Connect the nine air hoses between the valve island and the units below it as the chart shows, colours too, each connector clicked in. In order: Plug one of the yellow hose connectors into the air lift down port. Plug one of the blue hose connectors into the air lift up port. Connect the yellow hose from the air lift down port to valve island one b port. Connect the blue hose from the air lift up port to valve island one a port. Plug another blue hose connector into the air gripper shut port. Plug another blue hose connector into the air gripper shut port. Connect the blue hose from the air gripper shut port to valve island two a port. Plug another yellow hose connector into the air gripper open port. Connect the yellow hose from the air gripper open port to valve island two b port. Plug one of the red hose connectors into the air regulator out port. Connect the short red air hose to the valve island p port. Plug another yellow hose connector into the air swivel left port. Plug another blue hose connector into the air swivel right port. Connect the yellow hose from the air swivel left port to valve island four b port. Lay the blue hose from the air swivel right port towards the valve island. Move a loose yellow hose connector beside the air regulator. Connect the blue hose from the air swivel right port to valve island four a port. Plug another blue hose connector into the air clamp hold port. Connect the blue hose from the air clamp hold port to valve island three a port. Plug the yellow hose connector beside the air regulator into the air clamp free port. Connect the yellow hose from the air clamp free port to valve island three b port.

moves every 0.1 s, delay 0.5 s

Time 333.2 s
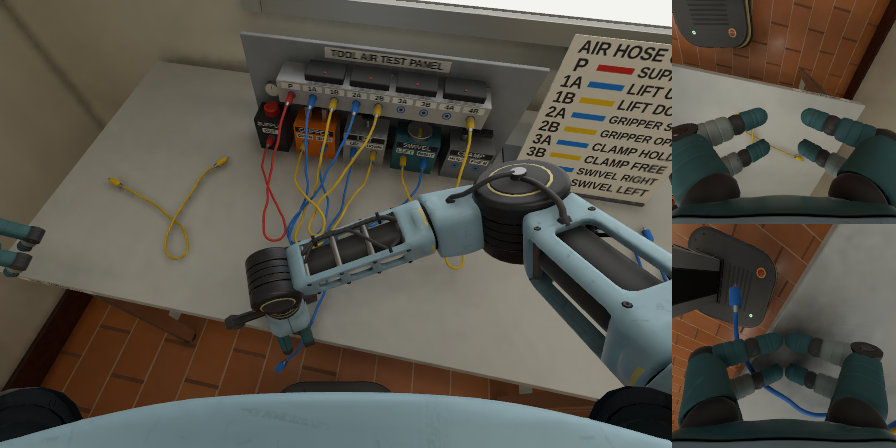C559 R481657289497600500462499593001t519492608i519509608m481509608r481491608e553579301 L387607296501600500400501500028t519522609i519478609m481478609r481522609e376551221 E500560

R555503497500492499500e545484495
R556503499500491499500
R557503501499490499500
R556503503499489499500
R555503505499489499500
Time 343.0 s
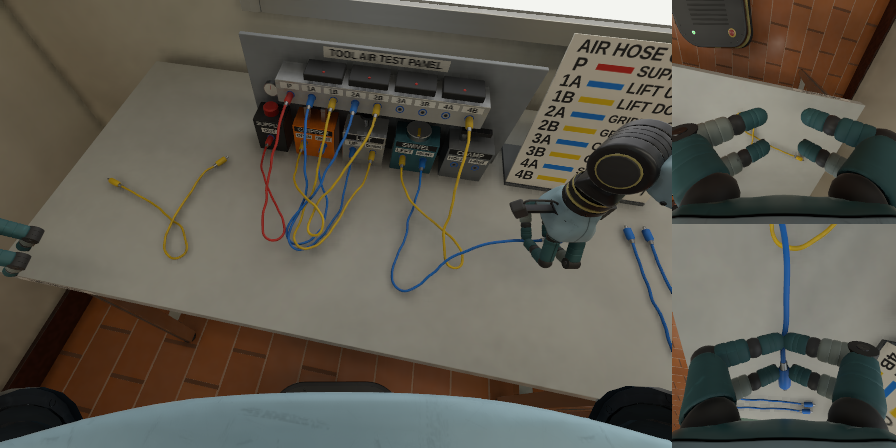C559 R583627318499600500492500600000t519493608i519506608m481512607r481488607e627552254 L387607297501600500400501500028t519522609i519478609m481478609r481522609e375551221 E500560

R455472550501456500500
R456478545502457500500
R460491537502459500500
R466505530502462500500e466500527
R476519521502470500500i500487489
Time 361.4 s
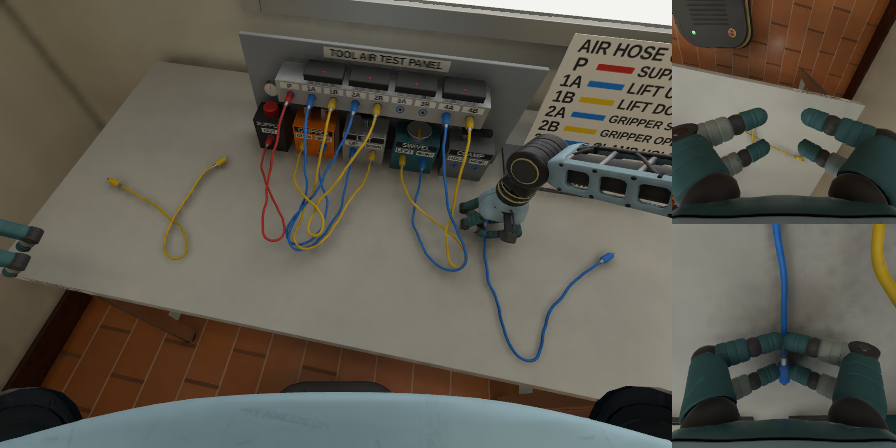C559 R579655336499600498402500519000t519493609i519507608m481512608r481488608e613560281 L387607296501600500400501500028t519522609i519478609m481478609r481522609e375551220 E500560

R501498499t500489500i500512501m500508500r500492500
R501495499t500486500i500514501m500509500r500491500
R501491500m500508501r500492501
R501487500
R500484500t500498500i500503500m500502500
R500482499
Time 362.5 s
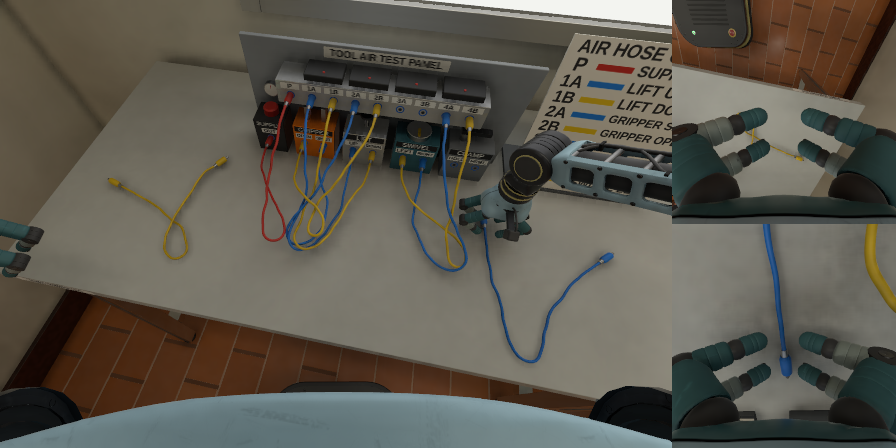C559 R579652336499600498402500519027t519478609i519521609m481522609r481478609e614559280 L387607296501600500400501500028t519522609i519478609m481478609r481522609e375551221 E500560

hold
hold
R501510498499494500500t500505500i500495500m500495500r500505500
R502521498499489500500
R502527498499489500500i500495500r500505500
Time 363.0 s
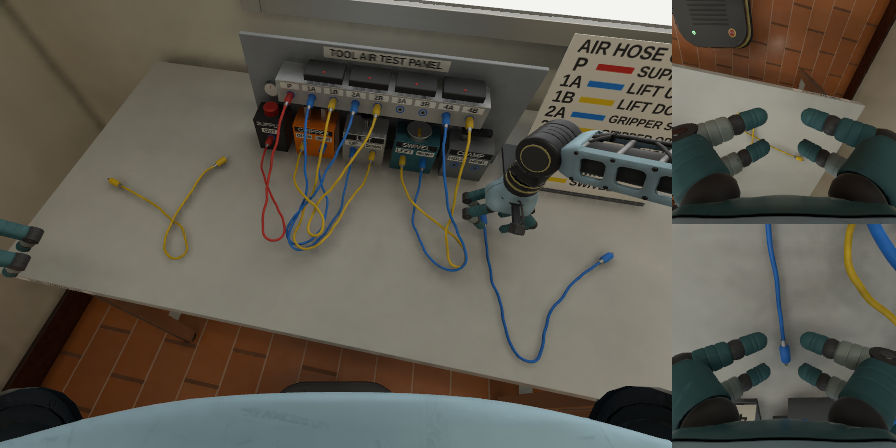C559 R579647336499600498402500519028t519478609i519522609m481522609r481478609e615557279 L387607296501600500400501500028t519522609i519478609m481478609r481522609e375551221 E500560

R501527499t500505500i500495500m500495500r500505500
R501522500t500505500i500495500m500495500r500505500
R500517499i500495500m500495500r500505500e493505508
R500511499t500505500i500495500m500495500r500505500
R500509498t500505500i500495500m500501500r500499500
Ri500496501m500501501r500499501
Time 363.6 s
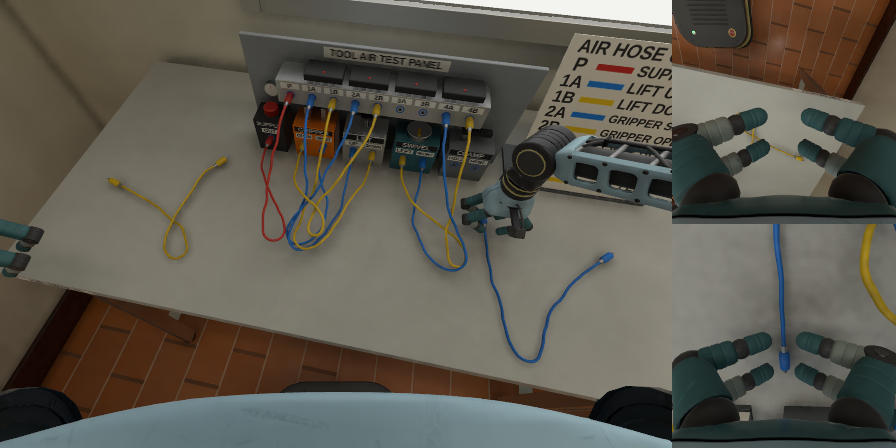C559 R579652336499600497401500511019t519482609i519518609m481518609r481482609e614559280 L387607296501600500400501500028t519522609i519478609m481478609r481522609e375551221 E500560

Rt500504501i500496501
Rt500504502i500496502r500499502
R501506498
R501504499t500501500i500498499m500498500r500502500
R501500499t500504496i500492494m500491495r500509495
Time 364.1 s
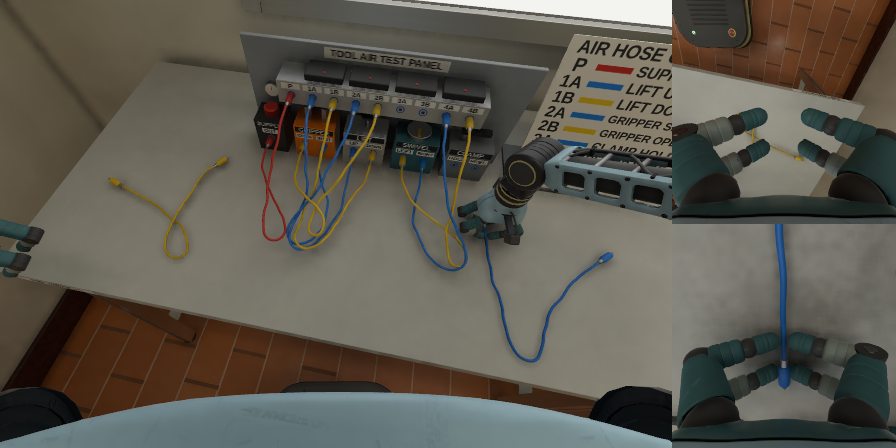C559 R579657337500600498400500508005t519490608i519511608m481513608r481487608e613561282 L387607297501600500400501500028t519522609i519478609m481478609r481522609e376551221 E500560

R501494498t500508493i500486489m500486490r500514490
R502485498t500509493i500485489m500485490r500515490
R502475499500500500500i500486489
R502468499
R501468499
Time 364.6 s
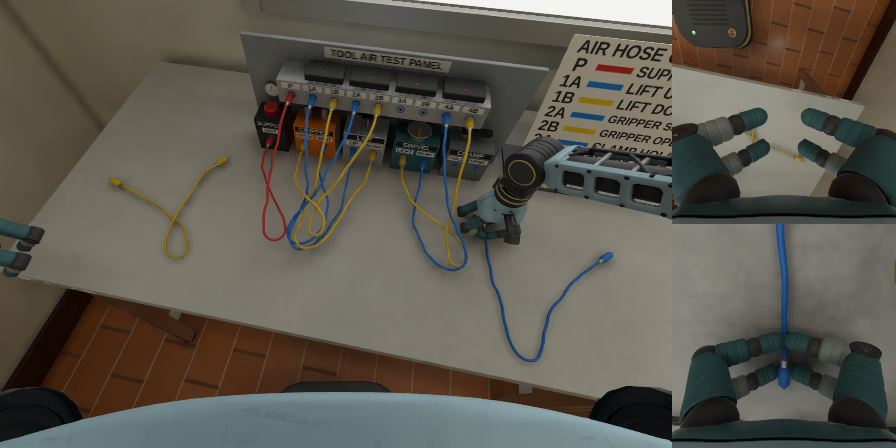C559 R579657337500600497400500508000t519493609i519508609m481514608r481486608e613561283 L387607297501600500400501500028t519522609i519478609m481478609r481522609e376551222 E500560

R500473499
R500481500
hold
hold
hold
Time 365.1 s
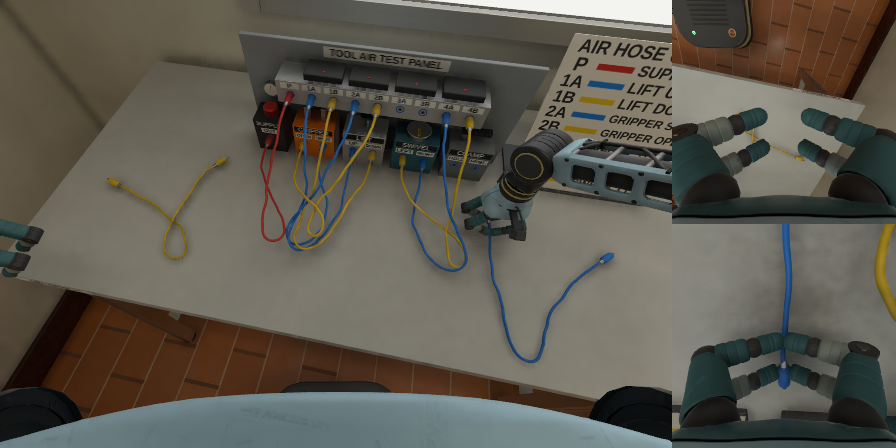C559 R579651336500600497400500508000t519493608i519507608m481511608r481488608e614558280 L387607296501600500400501500028t519522609i519478609m481478609r481522609e375551220 E500560

hold
hold
R502495501501501504500
R503491503502501509500
R503489504503502515500
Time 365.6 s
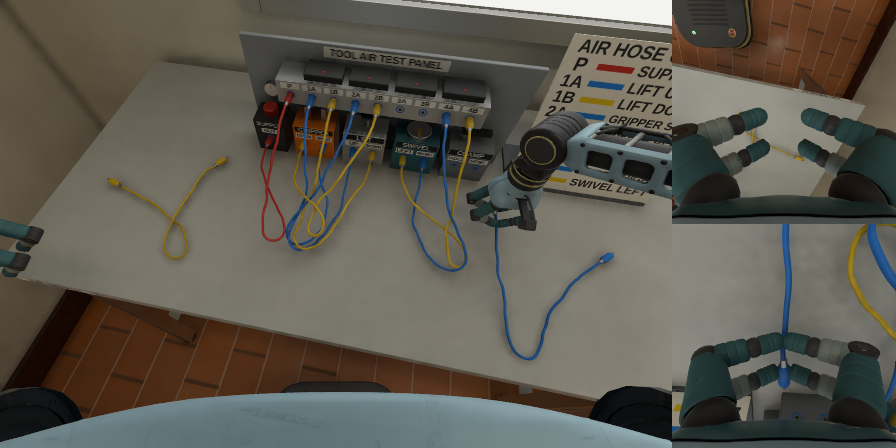C559 R579644336500600497400500508000t519493608i519507608m481511608r481488608e616556278 L387607296501600500400501500028t519522609i519478609m481478609r481522609e375551221 E500560

R503489506504502519500
R507486509505504521500
R511482514506505520500
R508482518505506517500
R500486521504506513500
R482498525503505509500
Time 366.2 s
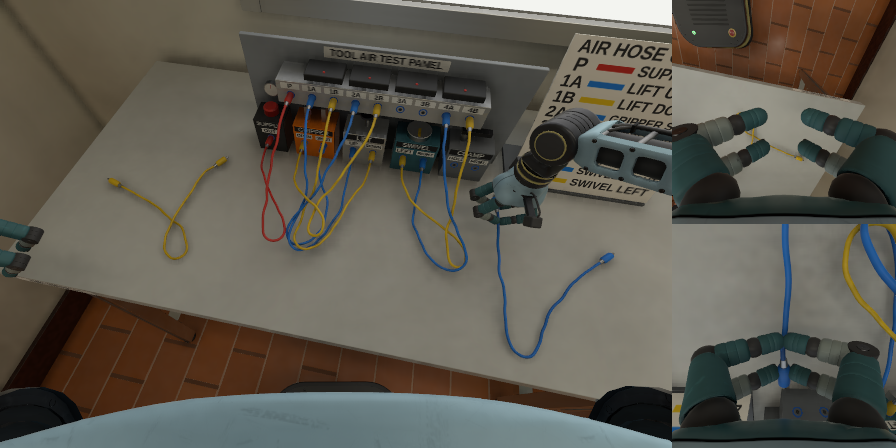C559 R580642337493600498401493509000t519493608i519507608m481511608r481488608e617556276 L387607296501600500400501500028t519522609i519478609m481478609r481522609e375551220 E500560

R465509526e482507527
R451518526e475508535
R447522523501501501500
R455525517
R468525512
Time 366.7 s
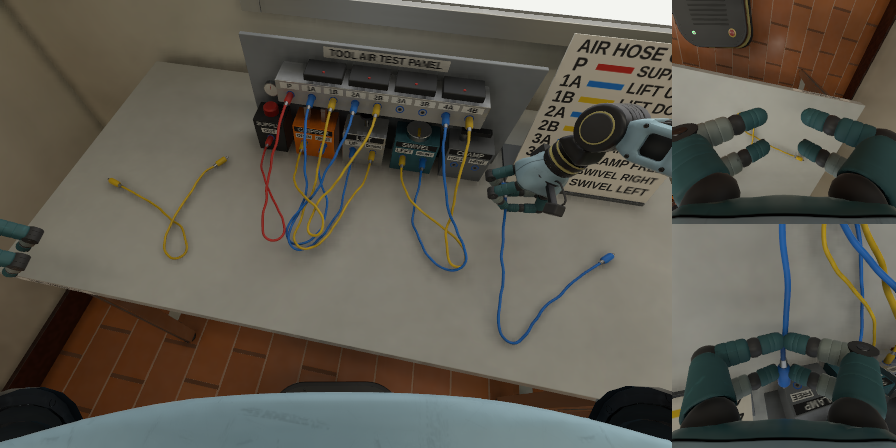C559 R581636343469595505406469514000t519493608i519507608m481511608r481488608e620556272 L387607296501600500400501500028t519522609i519478609m481478609r481522609e375551221 E500560

R483519510
R493511510
R499504509
R500501507
R501500504
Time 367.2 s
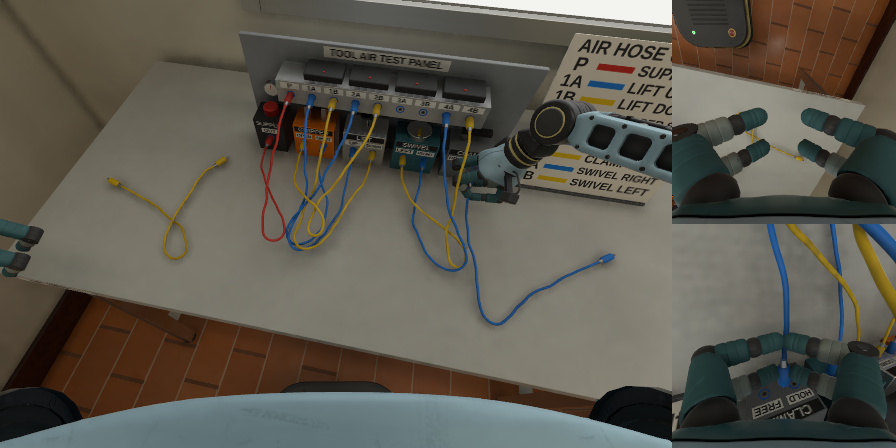C559 R566642352465593507408464516000t519493608i519506608m481511608r481488608e612560283 L387607296501600500400501500028t519522609i519478609m481478609r481522609e375551220 E500560

R501500502
hold
hold
hold
R502499503
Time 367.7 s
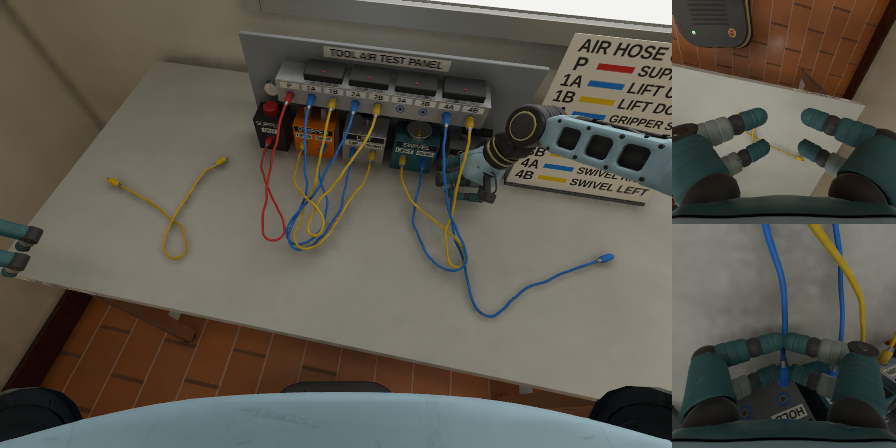C559 R561647356465593507408464516000t519493608i519506608m481511608r481488608e607563287 L387606296501600500400501500028t519522609i519478609m481478609r481522609e375551220 E500560

R503498507
R504498511
R504498512
R503499512
R503499513
R503499513
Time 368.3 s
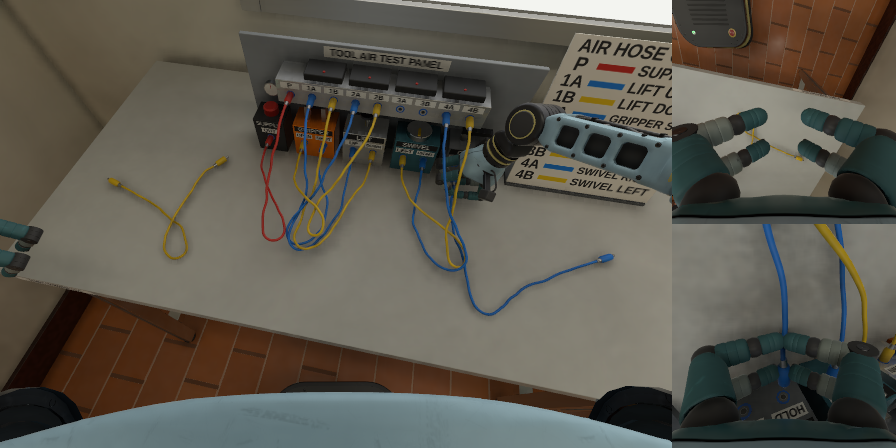C559 R562647358465593508408464516000t519493608i519506608m481511608r481488608e606563288 L387606296501600500400501500028t519522609i519478609m481478609r481522609e375551220 E500560

R502499513
R502500512
R502502510
R502500508
R502498506
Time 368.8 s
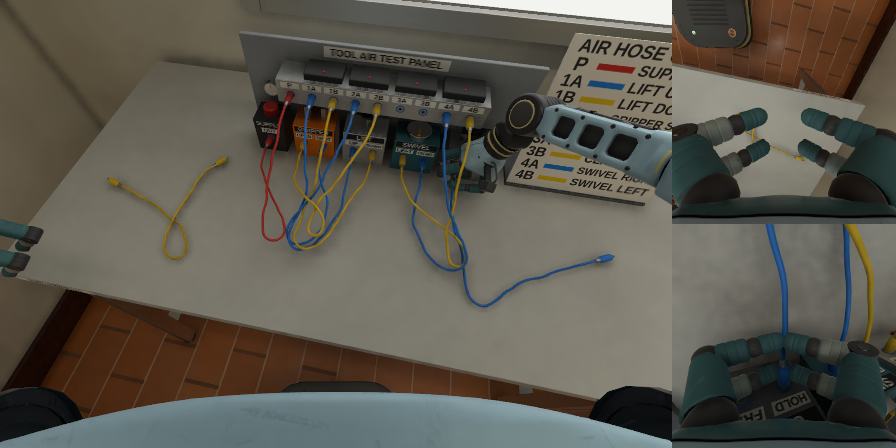C559 R563647362465593507408464516000t519493608i519506608m481511608r481488608e603564290 L387606296501600500400501500028t519522609i519478609m481478609r481522609e375551221 E500560

R502498504
R501499501
R501499499
R501499497
hold
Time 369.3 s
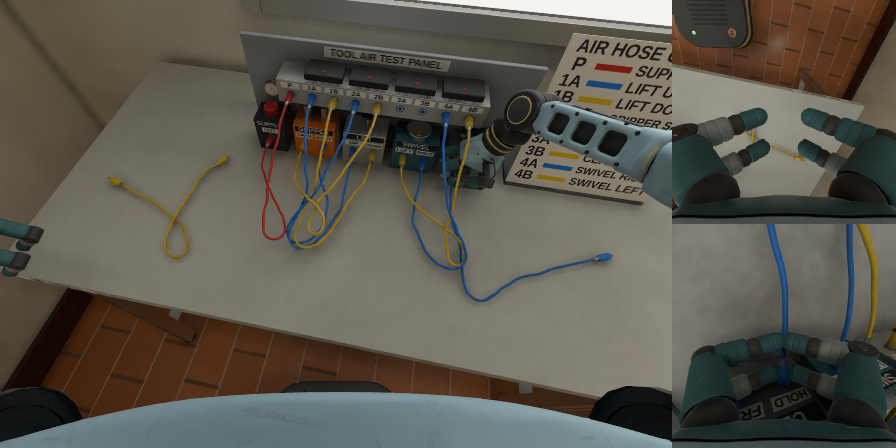C559 R563647365465593508408464516000t519493608i519506608m481511608r481488608e601566293 L387606297501600500400501500028t519522609i519478609m481478609r481522609e376551222 E500560

hold
hold
hold
hold
hold
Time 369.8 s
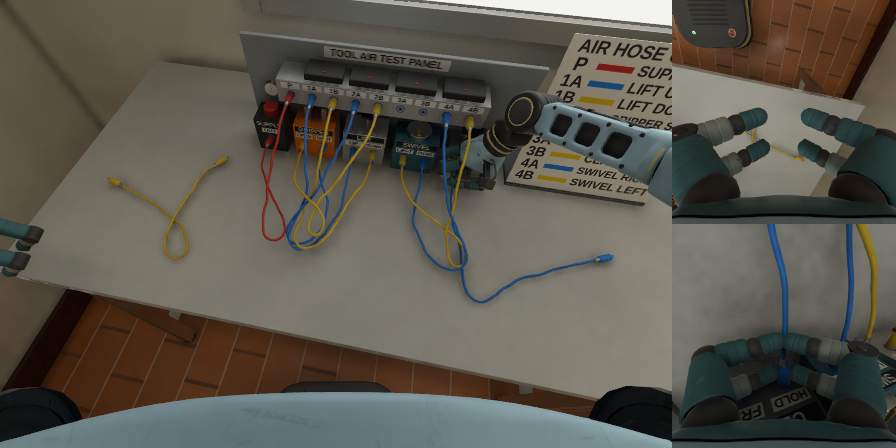C559 R563647364465593508408464516000t519493608i519506608m481511608r481488608e602565291 L387607297501600500400501500028t519522609i519478609m481478609r481522609e375551221 E500560

R500499498
hold
R501499498
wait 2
R501497497t500507494i500489491m500488491r500512491e500496501
R503494497t500499498i500499497m500497496r500504496
R508488494t500489500i500511501m500507500r500494500
R516481491t500487501i500515502m500511501r500490501
R531475485t500485501i500517502m500511501r500489501
R546473480t500492501i500510501m500507501r500493501
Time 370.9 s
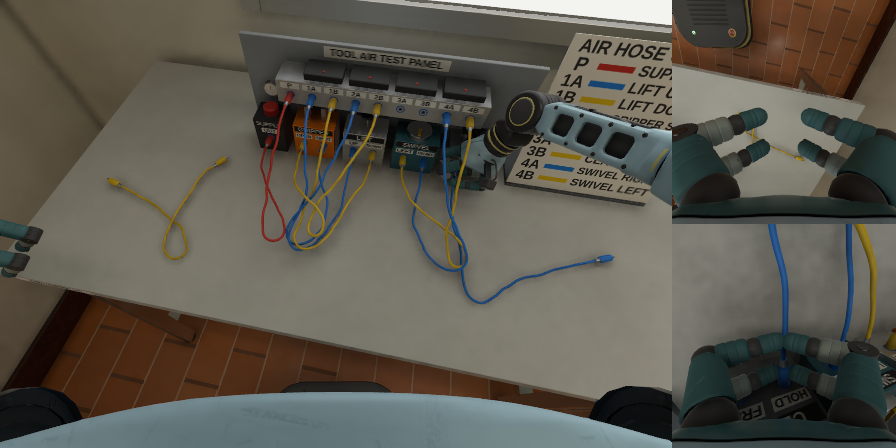C559 R563647363465593508408464516000t519493608i519506608m481511608r481488608e602565290 L387606296501600500400501500028t519522609i519478609m481478609r481522609e375551220 E500560

R558474473500503500500t500497500i500504500
R564476467499507499500
R563484462498517496500e534483455
R559493458496526494500
R555503456494534492500
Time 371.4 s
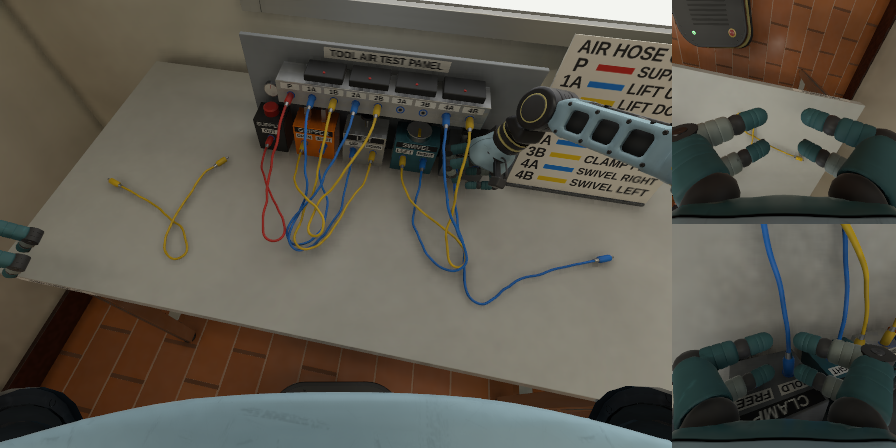C559 R567642361465593508408464516021t519481609i519518609m481519608r481481609e606562288 L387607296501600500400501500028t519522609i519478609m481478609r481522609e376551220 E500560

R553510454493538492500
R554513453492540492500
R555515452492541492500
R558514451491541493500
R559512452489541493500
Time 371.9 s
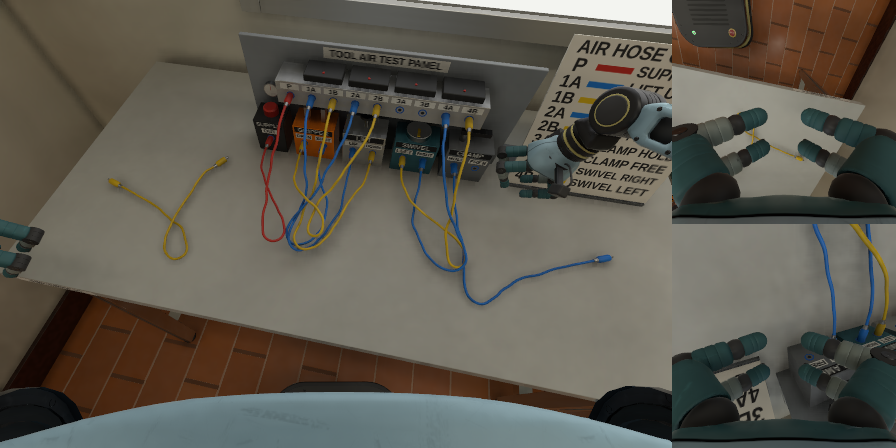C559 R589635350470595512410467529029t519478609i519523609m481522609r481478609e619556272 L387607296501600500400501500028t519522609i519478609m481478609r481522609e375551220 E500560

R554511455488538494500
R546512460487535495500
R534515470488528496500
R524518480490521498500
R514515489
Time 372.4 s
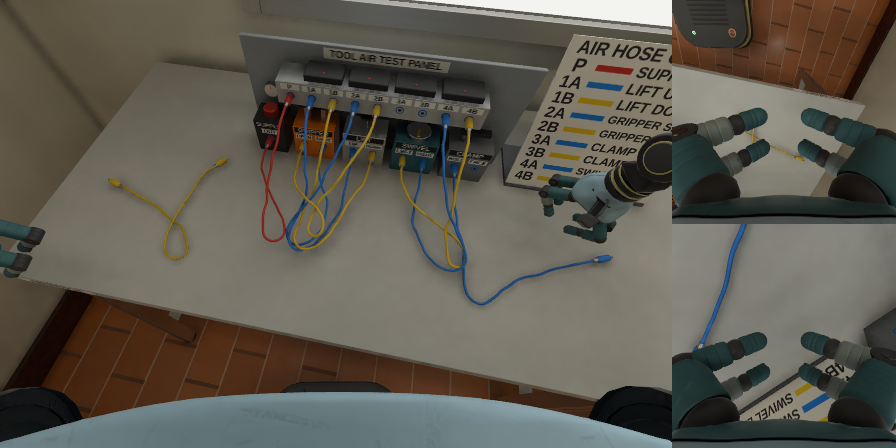C559 R610640333487598514434481573029t519478609i519523609m481522609r481478609e626554256 L387607296501600500400501500028t519522609i519478609m481478609r481522609e375551221 E500560

R507509494497506499500
hold
hold
hold
hold
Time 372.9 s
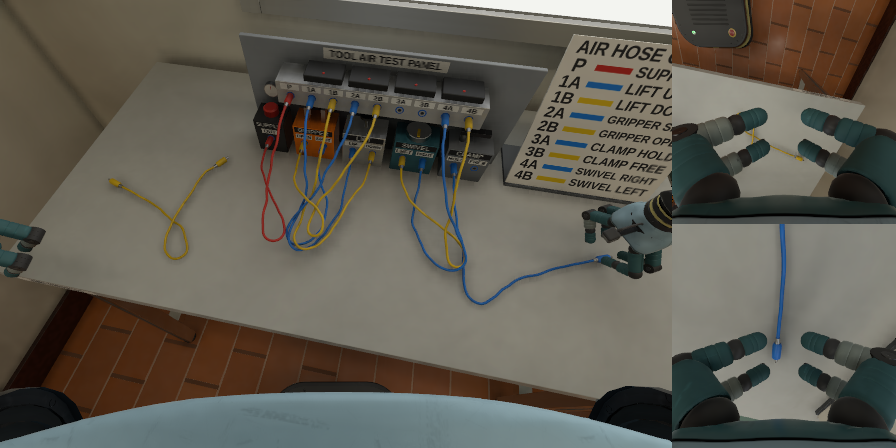C559 R628645320496600502471497596029t519478609i519523609m481522609r481478609e627554250 L387607297501600500400501500028t519522609i519478609m481478609r481522609e375551221 E500560

hold
hold
R499500500
hold
R499500500
